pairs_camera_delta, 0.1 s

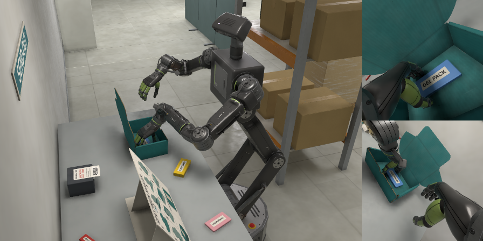R -174 -132 2011, -21 86 46, -66 22 -72, 62, tips 15 9 124, 21 86 126, 4 86 125, -13 86 122, -28 88 109. L -185 125 1882, -1 85 53, 93 -18 31, 72, tips 15 -3 124, 21 -90 126, 4 -90 125, -12 -91 122, -28 -92 108. Base. Camera 1119, -1 -85 -53

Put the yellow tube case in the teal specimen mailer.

R: thumb thumb_x=+0 thumb_y=+0 thumb_z=+0 index index_x=+0 index_y=+0 index_z=+0 middle middle_x=+0 middle_y=+0 middle_z=+0 little little_x=+0 little_y=+0 little_z=+0 | L: position x=+1 y=-18 z=-11 grip=+1 thumb thumb_x=+0 thumb_y=+0 thumb_z=+0 index index_x=+0 index_y=-1 index_z=+0 middle middle_x=+0 middle_y=-1 middle_z=+0 ring ring_x=+0 ring_y=+0 ring_z=+0 little little_x=+0 little_y=-1 little_z=+0 | base forward=+0 left=+0 turn_left=+0.0
